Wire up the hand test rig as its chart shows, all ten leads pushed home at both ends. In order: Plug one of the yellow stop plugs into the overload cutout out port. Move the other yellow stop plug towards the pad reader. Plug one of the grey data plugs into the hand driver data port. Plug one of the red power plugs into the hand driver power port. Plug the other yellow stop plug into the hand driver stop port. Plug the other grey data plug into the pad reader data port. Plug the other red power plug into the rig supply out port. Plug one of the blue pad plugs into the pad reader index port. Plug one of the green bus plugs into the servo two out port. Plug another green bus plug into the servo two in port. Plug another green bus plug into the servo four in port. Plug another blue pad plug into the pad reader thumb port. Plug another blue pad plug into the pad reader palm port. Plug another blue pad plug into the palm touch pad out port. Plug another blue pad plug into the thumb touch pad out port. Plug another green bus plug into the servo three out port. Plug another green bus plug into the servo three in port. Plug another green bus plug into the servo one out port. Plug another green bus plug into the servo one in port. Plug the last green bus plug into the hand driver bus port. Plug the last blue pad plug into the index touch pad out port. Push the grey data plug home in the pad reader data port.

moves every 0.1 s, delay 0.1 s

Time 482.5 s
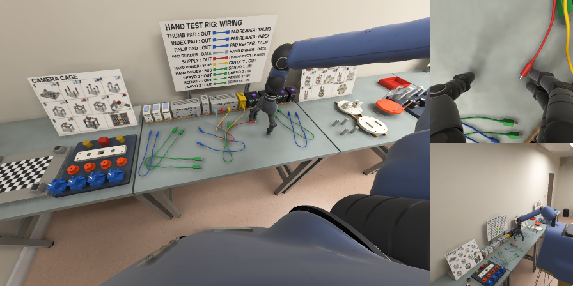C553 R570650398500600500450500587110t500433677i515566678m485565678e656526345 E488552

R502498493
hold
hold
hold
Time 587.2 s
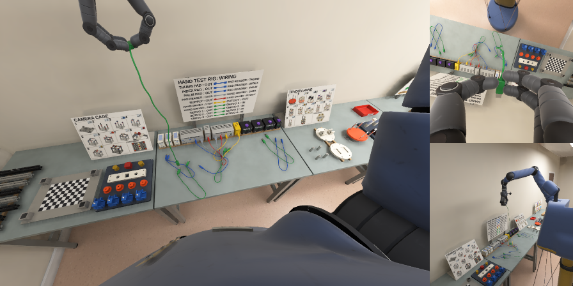C553 R450538356500600500407500463006t500483658i515511660m485514660e560440331 E488552

hold
hold
hold
hold
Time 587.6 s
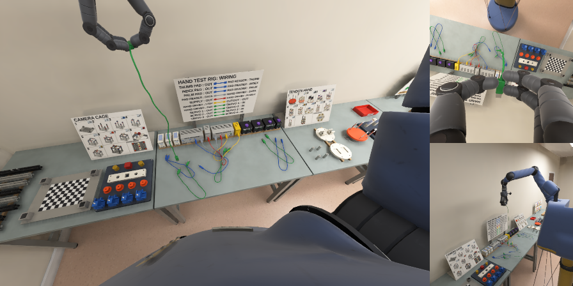C553 R450538356500600500407500463006t500483658i515511660m485514660e560440331 E488552

hold
hold
hold
hold
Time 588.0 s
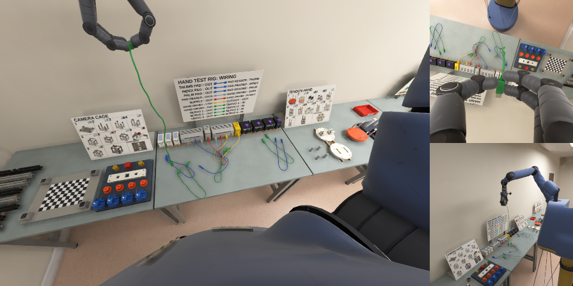C553 R450538356500600500407500463006t500483658i515511660m485514660e560440331 E488552

hold
hold
hold
hold
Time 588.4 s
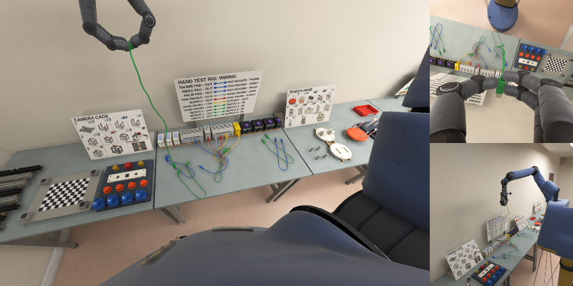C553 R450538356500600500407500463006t500483658i515511660m485514660e560440331 E488552

hold
hold
hold
hold
